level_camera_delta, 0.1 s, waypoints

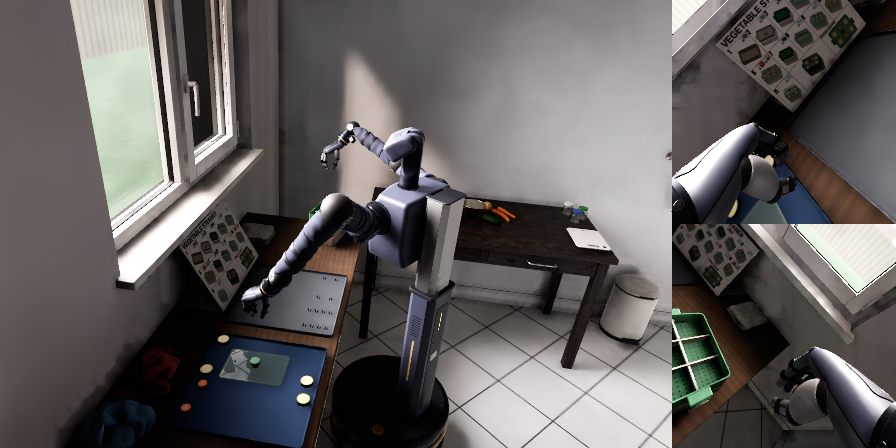R 15 829 2260, 0 100 0, -99 0 -16, 14, tips 15 32 125, 21 61 125, 4 61 126, -12 62 122, -28 63 109. L -215 1018 1301, 0 100 0, 88 0 -48, 19, tips 15 -30 125, 24 -64 125, 6 -64 125, -10 -40 66, -21 -39 59. Base. Camera 1119, 2 45 89, 100 -5 0

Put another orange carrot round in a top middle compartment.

R500500500500501500499t500500500i500500501m500500500r500500500l500500500 L500500500500500500507t500511502i499488502m499509492r500500500l500501499 B500500501
